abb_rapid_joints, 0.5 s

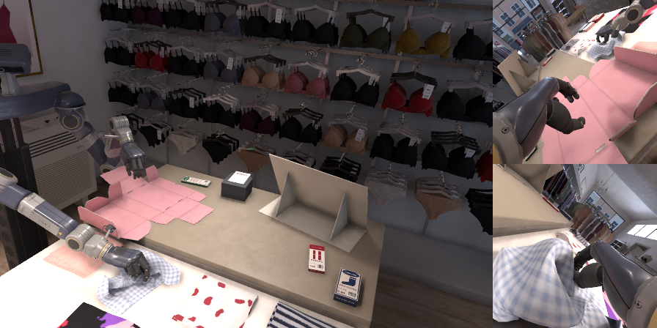R joints 13 81 -131 34 124 7 -5, 802 -134 -11, 49 11 -86, 82 27 50, 0, tips 19 46 122, 23 53 125, 8 54 125, -10 43 55, -22 42 50. L joints 46 33 -34 127 39 -102 6, 441 203 124, 14 -13 -98, -96 24 -17, 41, tips 15 -19 124, 24 -75 126, 6 -75 125, -10 -40 66, -21 -39 59. Torso joints 542. Base. Camera 1460 -782 820, -40 82 -41, 88 46 7
T_ROB_R: MoveAbsJ [12.6,81.3,-131.3,34.0,123.9,6.6,-4.9], vmax, fine, tool0;
T_ROB_R: g_MoveTo 0.0;
T_ROB_R: Set_thumb [19.2,45.5,122.0];
T_ROB_R: Set_index [23.5,53.2,124.8];
T_ROB_R: Set_middle [7.7,54.2,125.1];
T_ROB_R: Set_ring [-9.9,43.4,55.4];
T_ROB_R: Set_little [-21.7,42.2,50.2];
T_ROB_L: MoveAbsJ [45.9,32.8,-34.5,126.7,39.3,-102.3,5.8], vmax, fine, tool0;
T_ROB_L: g_MoveTo 40.9;
T_ROB_L: Set_thumb [14.8,-19.0,124.3];
T_ROB_L: Set_index [23.7,-74.7,125.6];
T_ROB_L: Set_middle [6.0,-75.0,125.1];
T_ROB_L: Set_ring [-10.0,-40.0,65.8];
T_ROB_L: Set_little [-21.0,-39.0,59.5];
Set_torso [541.7];
Set_base [0.0,0.0,0.0];

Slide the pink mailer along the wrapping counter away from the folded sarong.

T_ROB_R: MoveAbsJ [9.7,81.4,-134.3,33.0,133.5,7.1,-10.6], vmax, fine, tool0;
T_ROB_R: Set_thumb [17.2,53.1,117.6];
T_ROB_R: Set_index [22.5,50.2,122.3];
T_ROB_R: Set_middle [5.7,50.2,121.1];
T_ROB_R: Set_ring [-9.9,41.9,57.9];
T_ROB_R: Set_little [-21.2,40.7,53.2];
T_ROB_L: MoveAbsJ [46.0,32.7,-34.5,126.7,39.2,-102.2,5.7], vmax, fine, tool0;
T_ROB_L: g_MoveTo 41.2;
T_ROB_L: Set_thumb [15.0,-19.5,124.3];
T_ROB_L: Set_index [23.7,-74.6,125.6];
T_ROB_L: Set_middle [5.9,-74.2,125.0];
T_ROB_L: Set_little [-20.7,-39.1,59.6];
